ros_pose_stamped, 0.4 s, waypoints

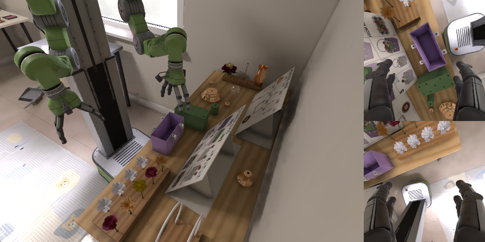R 332 -319 1014, 17 9 -98, -21 -97 -12, 126, tips 18 -74 147, 18 74 147, -18 74 147, -18 -74 147. L 483 34 997, 7 -13 -99, -95 29 -11, 126, tips 18 74 147, 18 -74 147, -18 -74 147, -18 74 147. Base. Camera 918 -488 1535, -43 57 -70, 79 61 2
right_pose: {position: {x: 0.3321, y: -0.3189, z: 1.0143}, orientation: {x: -0.989, y: 0.110, z: -0.082, w: 0.054}}
right_gripper: {position: 0.1261}
right_thumb: {thumb_x: 0.0184, thumb_y: -0.0738, thumb_z: 0.1467}
right_index: {index_x: 0.0184, index_y: 0.0737, index_z: 0.1467}
right_middle: {middle_x: -0.0184, middle_y: 0.0736, middle_z: 0.1467}
right_ring: {ring_x: -0.0184, ring_y: -0.0737, ring_z: 0.1467}
left_pose: {position: {x: 0.4829, y: 0.0340, z: 0.9966}, orientation: {x: 0.592, y: -0.802, z: 0.074, w: 0.011}}
left_gripper: {position: 0.1261}
left_thumb: {thumb_x: 0.0184, thumb_y: 0.0740, thumb_z: 0.1466}
left_index: {index_x: 0.0184, index_y: -0.0741, index_z: 0.1465}
left_middle: {middle_x: -0.0184, middle_y: -0.0741, middle_z: 0.1465}
left_ring: {ring_x: -0.0184, ring_y: 0.0741, ring_z: 0.1465}
base: {forward: 0.0000, left: 0.0000, turn_left: 0.000}

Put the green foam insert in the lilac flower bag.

right_pose: {position: {x: 0.3225, y: -0.3036, z: 1.0220}, orientation: {x: -0.989, y: 0.109, z: -0.086, w: 0.050}}
left_pose: {position: {x: 0.4742, y: 0.0485, z: 0.9995}, orientation: {x: 0.592, y: -0.802, z: 0.080, w: 0.011}}
base: {forward: 0.0190, left: 0.0069, turn_left: -0.012}
